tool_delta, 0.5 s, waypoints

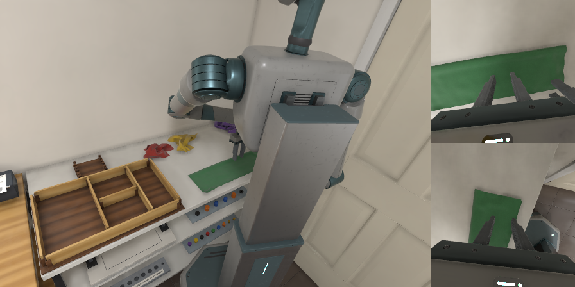R 390 812 1121, -16 98 15, 65 22 -73, 45. L 230 807 1084, 5 100 4, 80 -6 59, 41. Base. Camera 855, 7 56 83, 99 -12 0

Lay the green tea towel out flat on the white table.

R476475516486502506517 L489386505504499500513 B500500500
